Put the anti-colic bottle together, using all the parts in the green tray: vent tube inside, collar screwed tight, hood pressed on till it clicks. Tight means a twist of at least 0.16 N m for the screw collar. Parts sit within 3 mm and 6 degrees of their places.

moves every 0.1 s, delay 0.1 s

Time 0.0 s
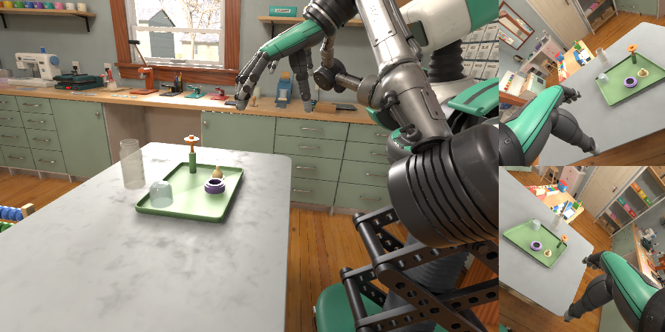C523 R532511462500600500400500510096t515488623i521606624m504606625r487607622l472604602e579515522 L513520370500600500600500490096t515512623i521394624m504394625r487393622l472396602e551526304

hold
Rm500498500
Ri498500500m500481499r500489501l500498501
Ri496500500m500456485r500458494l502476507
Ri495500500m502446462r502437467l506446496
Rm502461457r503451448l507440468
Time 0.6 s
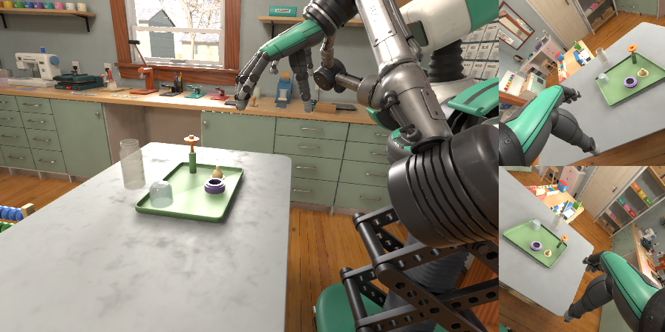C523 R532511462500600500400500509091t515488623i519605624m504582622r487588622l472596606e579515522 L513520371500600500600500490096t515512623i521394624m504394625r487393622l472396602e551526304

Ri498500500m502484471l505464455
Rl501491466
Rm500499494l500501485
Ri500499500m500500495r500501495l500501494
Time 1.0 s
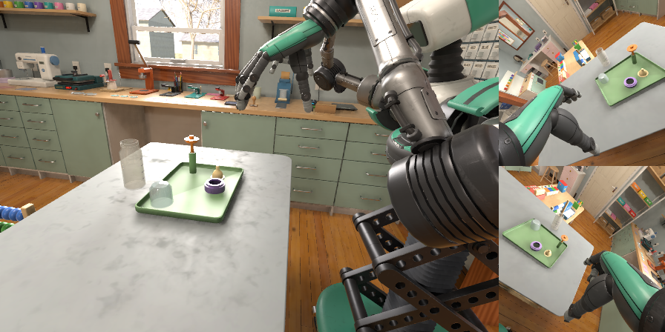C523 R532511462500600500400500510071t515488623i515605624m506543579r490539571l479538565e579515522 L513520371500600500600500490096t515512623i521394624m504394625r487393622l472396602e551526304

R494503498t500506502i500494502e501498501 L493503502503499501500e503500497
R483509496500499500500t500511501i500489501e503496501 L482508504507496502500e508498491
R471515494t500511501i500485498e503494501 L471513507511494503500e511498488
R462520494500498500500t500510499i500489495e500494499 L464516510515492504500e507505493
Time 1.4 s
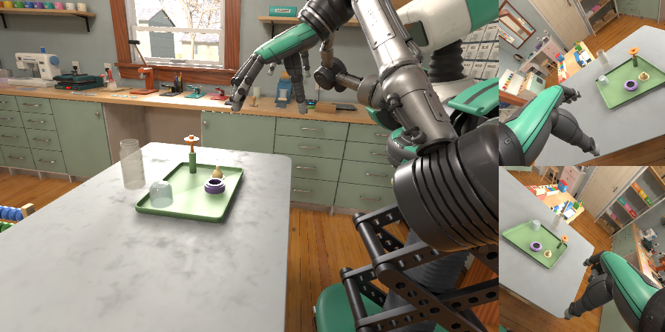C523 R529512461500600500400500509062t515494625i515598626m506543574r490540566l479539560e579515522 L510521372499600505600501493096t515512623i521394624m504394625r487393622l472396602e553525302

R458522492t500509495i500490488e492499495 L460519513517491504500e503514497
R455522491500498501500t500511489i501489485e484505490 L457522515518491505500e499521502
R454522490500497501500t501511484i501489489e481507488 L454522514518491505500e497525505
R455523490t501510487i501490495 L453522513518491505500
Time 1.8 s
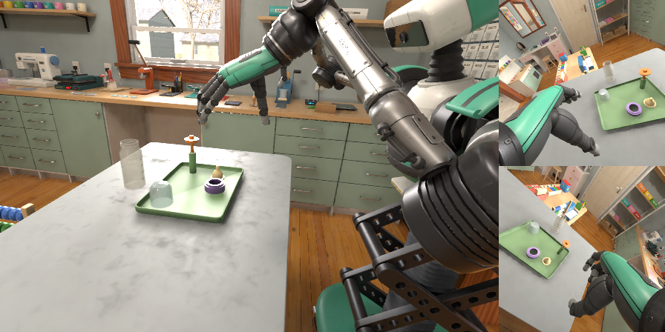C523 R512521458501600500400501506038t516508619i516580613m506543574r490540566l479539559e575514520 L493529378491596527600507506096t515512623i521394624m504394625r487393622l472396602e554530301

R456522490499498501500t501511493i501493499 L453521514518490505500
R457523490499498501500t500509497 L453520517518490505500
R457524490500498502500t500502499i501495498 L453521518518490506500
R455524491500498502500t500507497i502489495m500500497r500500497l500500498 L455524515519490506500
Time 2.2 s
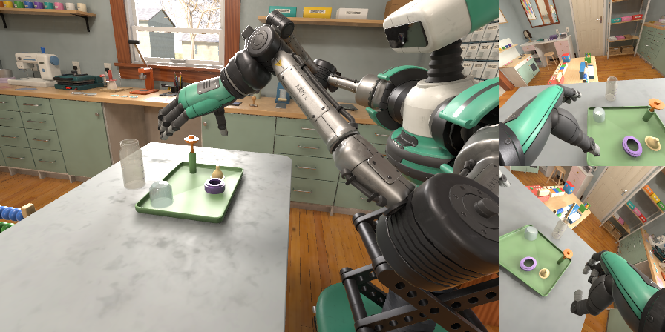C523 R493531453501600500400501503020t517522607i517570608m506543574r490540566l479539559e567517513 L472538385481585549597510521096t515512623i521394624m504394625r487393622l472396602e551540306

R455523491500498501500t500501500i499501500m500500501r500501500l501500500 L456525513519490505500
R457524491500498501500i499502501m500500501r500500501l500500501 L456525514518490505500e494520521
R460524493500498501500i499506502 L458525517518491505500e493520525
R462524494500498501500 L462526520517491505500e493522529
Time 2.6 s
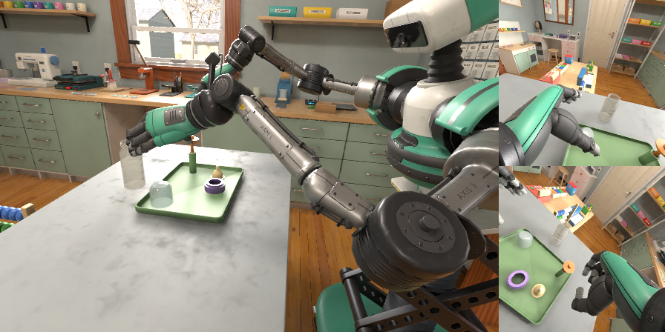C523 R474541449501600500400501500015t517525606i517567607m506543574r490540566l479539559e558520504 L452547391467568566592509537096t515512623i521394624m504394625r487393622l472396602e548549314

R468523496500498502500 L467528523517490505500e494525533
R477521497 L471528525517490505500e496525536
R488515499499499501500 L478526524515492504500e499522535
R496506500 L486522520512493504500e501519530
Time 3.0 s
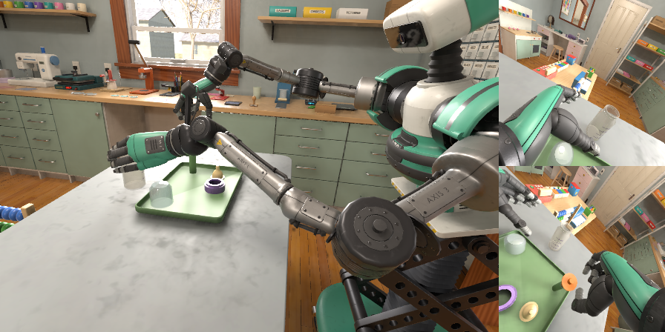C523 R460551448501600501400501497017t517524606i517569607m506543574r490540566l478539560e553523495 L436558401454548575586503550096t515512623i521394624m504394625r487393622l472396602e545558327

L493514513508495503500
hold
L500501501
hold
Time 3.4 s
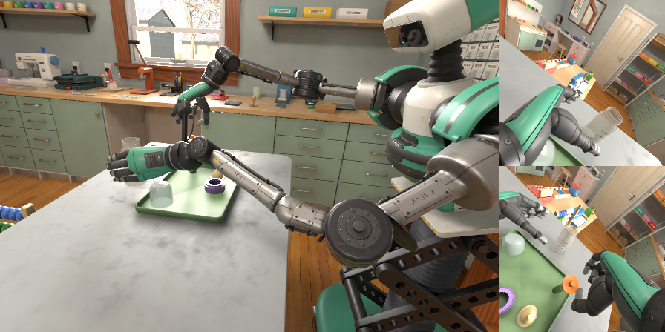C523 R459553448500600500400500496017t517524606i517569607m506543574r490540566l478539560e553524495 L432564407448537577583500556096t515512623i521394624m504394625r487393622l472396602e546564336

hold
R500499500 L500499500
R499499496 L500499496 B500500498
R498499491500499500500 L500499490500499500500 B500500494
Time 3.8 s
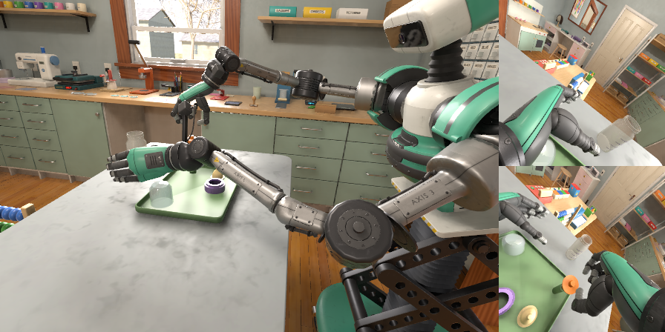C523 R459553448500600500400500496017t517524606i517569607m506543574r490540566l478539560e553524495 L432564407448537577583500556096t515512623i521394624m504394625r487393622l472396602e546564336

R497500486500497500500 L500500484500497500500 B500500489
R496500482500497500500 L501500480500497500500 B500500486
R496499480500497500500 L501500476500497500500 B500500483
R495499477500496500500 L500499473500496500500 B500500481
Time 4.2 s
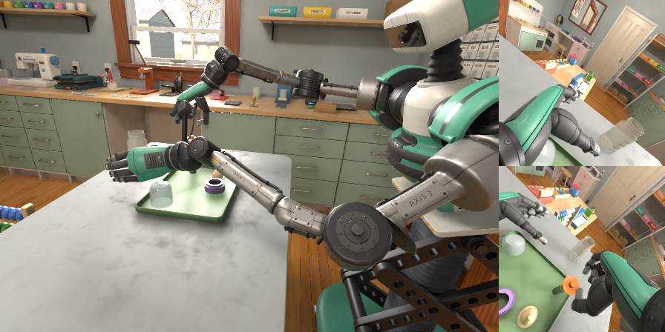C523 R459553447500600500400500496017t517524606i517569607m506543574r490540566l478539560e553524493 L432564406448537577583500556096t515512623i521394624m504394625r487393622l472396602e545565335

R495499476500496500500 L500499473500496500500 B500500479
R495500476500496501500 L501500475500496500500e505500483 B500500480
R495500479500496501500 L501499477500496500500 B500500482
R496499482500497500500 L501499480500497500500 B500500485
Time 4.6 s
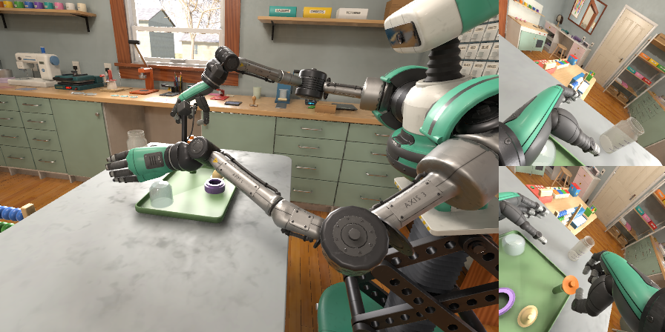C523 R459553447500600500400500496017t517524606i517569607m506543574r490540566l478539560e555523491 L432564407448537577583500556096t515512623i521394624m504394625r487393622l472396602e544565333

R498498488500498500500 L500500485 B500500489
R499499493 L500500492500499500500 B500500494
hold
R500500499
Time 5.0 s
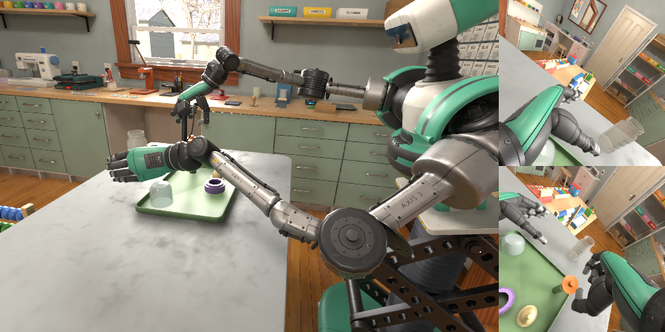C523 R459553448500600500400500496017t517524606i517569607m506543574r490540566l478539560e556523489 L432564407448537577583500556096t515512623i521394624m504394625r487393622l472396602e543566333

hold
hold
R500511498 L496502511503500502500t500497501i500503501m500504500r500504500l500503501
R500523497 L492505524505500504500t500489503i500505502m500503501
R499525499 L490510538507500505500t500498500i500501500m500502500r500502500l500501500
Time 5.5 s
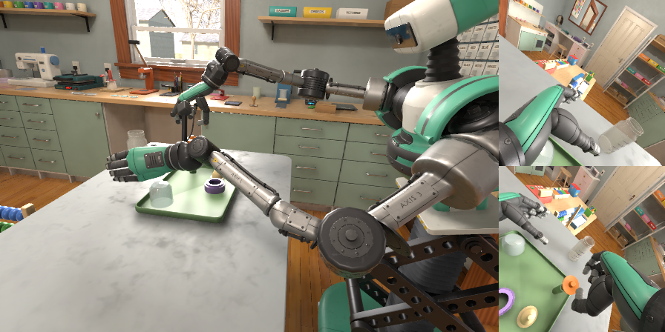C523 R459554447500600500400500496017t517524606i517569607m506543574r490540566l478539560e556523489 L431564408447535577583500556096t515511623i521395624m504395625r488394622l472397603e542566334

R500519501 L489510545509500506500t500492502i500505502m500503500r500501500l500500501
R500510500 L489510545509500506500t500482502i500510502m500506500
R501503500 L489508540508499505500t500503499i500498499m500500499l501502502e499499549
L489506532m500498500l501500500
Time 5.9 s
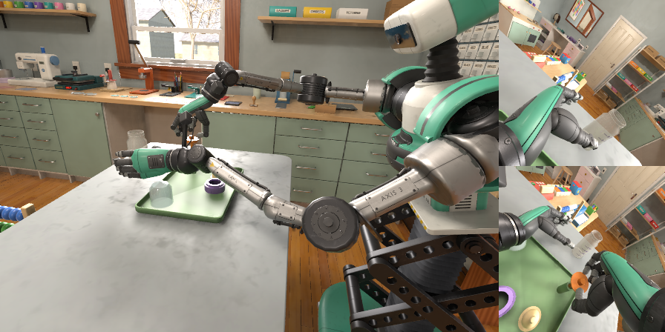C523 R459563447500600500400500496017t517524606i517569607m506543574r490540566l478539560e557527490 L426568426446522581583500556083t515499626i521404627m504400626r488397622l472398604e542570353

L488504524l500499500
L487503520
L488503519i500499500
L489502518
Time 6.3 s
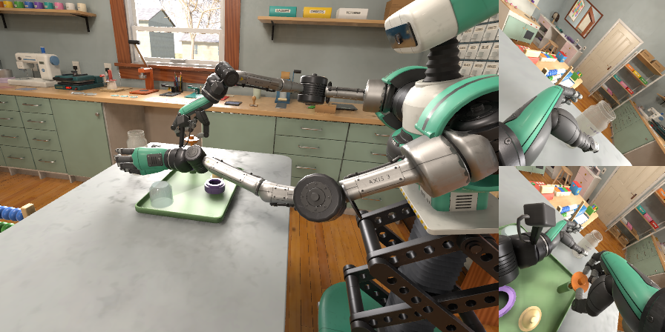C523 R459563447500600500400500496017t517524606i517569607m506543574r490540566l478539560e557527490 L421570438445517581583500556095t515508624i521398625m504398625r488397622l472398604e540564369

L491502516500500500500
L496501510
hold
hold
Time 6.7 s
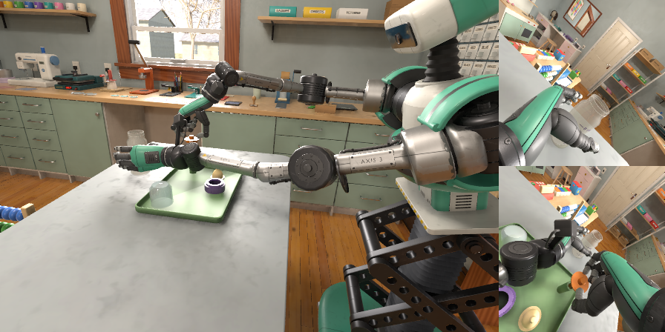C523 R459563447500600500400500496017t517524606i517569607m506543574r490540566l478539560e557527490 L417571444445517582583500556096t515508624i521398625m504398626r488397622l472398603e538554381

hold
hold
hold
L500499500
hold
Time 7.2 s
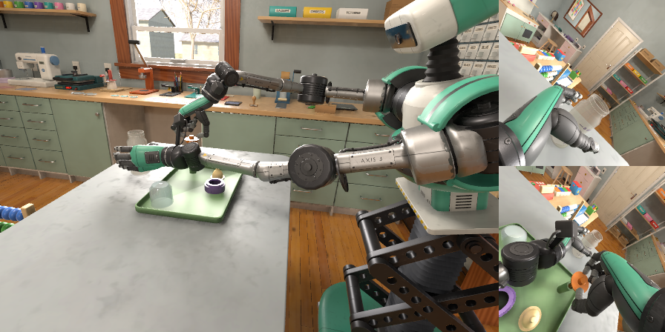C523 R459563447500600500400500496017t517524606i517569607m506543574r490540566l478539560e557527490 L417571444445517582583500556096t515508624i521398625m504398626r488397622l472398603e538554381

L500499500
hold
hold
Rt501505500i500496500 L500499500t500493501i500505500m500504500r500505500l500501501
hold
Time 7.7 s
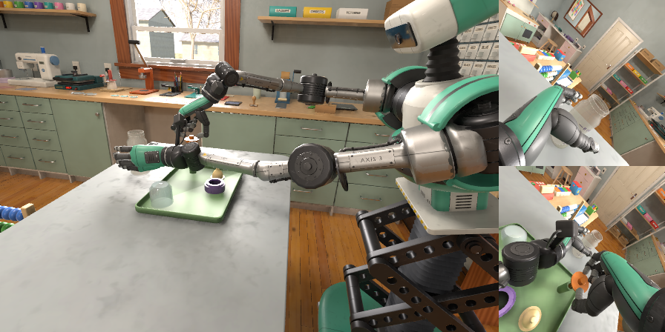C523 R459563447500600500400500496017t517524606i517569607m506543574r490540566l478539560e557527490 L417571444445517581583500556095t515508624i521398625m504398626r488398622l472398603e538554381

Ri501495500 Lt500494500i500504500m500504500r500505500l500502501
Rt500502500i500495500 Lt500497500i500504500m500505500r500505500l500504502
Lt500497500i500505500r500505500l500505502
Rt500502500i500495500 Lt500496500i500504500m500505500r500505500l500505502
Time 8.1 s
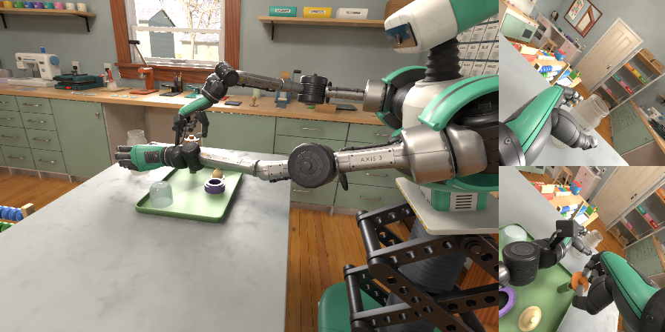C523 R459563447500600500400500496009t517529606i518563608m506543574r490540566l478539560e557527490 L417571444445517582583500556081t515500625i521405626m504404625r488405622l472403606e538553381

Rt500503500i500495500 Lt500496500i500504500m500505500r500505500l500505502
Rt500503500i500495500 Lt500496500i500505500m500505500r500505500l500506501
Rt500503500i500495500 Lt500496500m500505500r500505500l500505500
Rt500500499i500499499 Lt500496500i500504500m500505500r500505500l500502500
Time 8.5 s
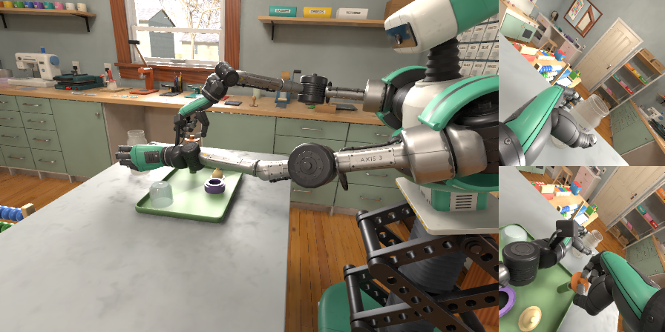C523 R459563447500600500400500496004t517532607i518559608m506543574r490540566l478539560e557527490 L417571444445517582583500556070t515496625i521411625m504410625r488412622l473414610e538553381

Rt501502498i501497498m500500498r500500498l501500498 Lt500496500i500505500m500505500r500505500
Rt501505497i501495496m500500497r500500497 Lt500497500m500505500r500505500l499497498
Rt501506497i501494497m500500497r500500497l501500497 Lt500496500i500505500m500505500r500505500l499497498
Rt500506498i501492497m500500497r500500497 Lt500496500i500505500m500505500r500505500l499493498
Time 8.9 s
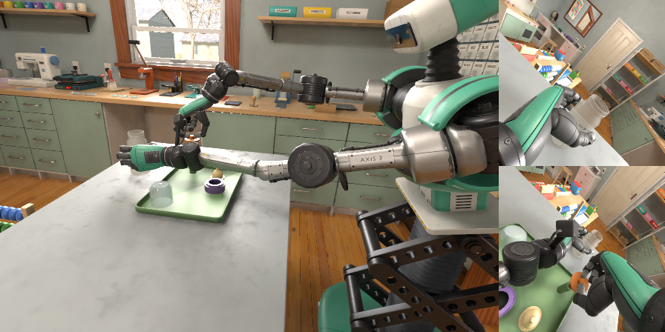C523 R459563447500600500400500496003t518533606i518558608m506543572r490540564l479539558e557527490 L417571444445517582583500556060t515491625i521417625m504417626r488418622l474418611e538553381

Rm500500497r500500497l501500497 Lt500496500i500505500m500505500r500505500l499492498
Rm500500497r500500497 Lt500501500i500505500m500505500r499500500
Rt500506497i502492496m500500497r500500497l500500498 Li500505500m500505500r500499500
Rm500500497r500500497l500500498 Li500505500m500500499
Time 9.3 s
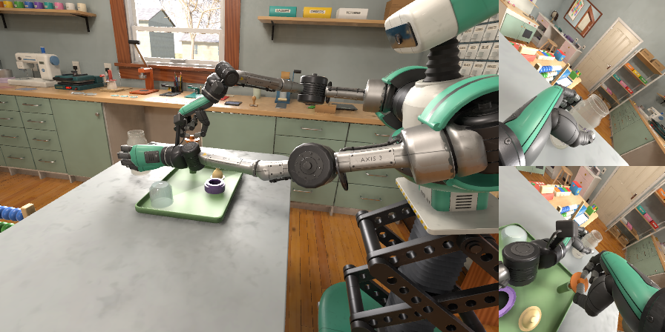C523 R459563447500600500400500496003t518533607i518558608m506543568r491540561l480539555e557527490 L417571444445517582583500556053t515491625i521423626m504422626r487421622l473410609e538553381

R500499500 Lt500495500i500501500m500500499r500501500
R500498500m500500497r500501498l500501498 Lt501489499i500501499m500501499
R500491500 L500497500t501484499i500504499m500504500
R500481500 L500493500i500507499r500502500e498501493
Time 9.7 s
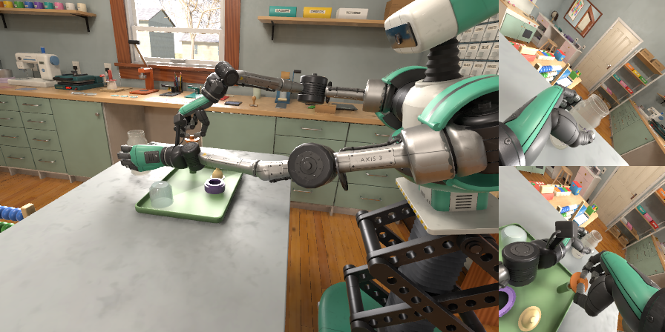C523 R459562447500600500400500496003t518533606i519558609m506543564r491540558l479540552e557527490 L417571444445517581583500556051t516488624i521423625m504422625r487421622l473410609e538553381

R500471501m500501499r499501499l500501499 L500490499i500509499m500506499e497501491
R499462502 L500489499t500488499m500507499e497500493
R500461501 L500491500m500506499e498499496
R502467500m500501500r500502499l500501499 Lr500502500e499499498
